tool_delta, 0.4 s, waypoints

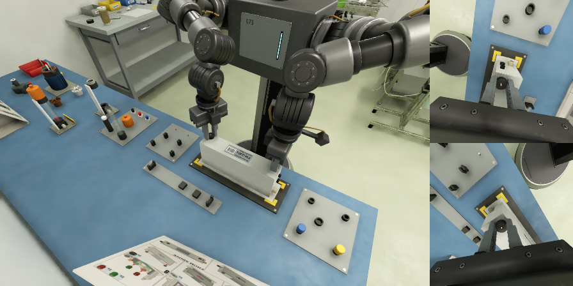R -35 490 497, 0 100 0, 85 0 53, 21. L 160 490 364, 0 100 0, -53 0 -85, 21. Base. Camera 623, -3 73 68, 100 4 0

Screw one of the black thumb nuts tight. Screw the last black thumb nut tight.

R501501500500500573491 L499500499501500570491 B500500500
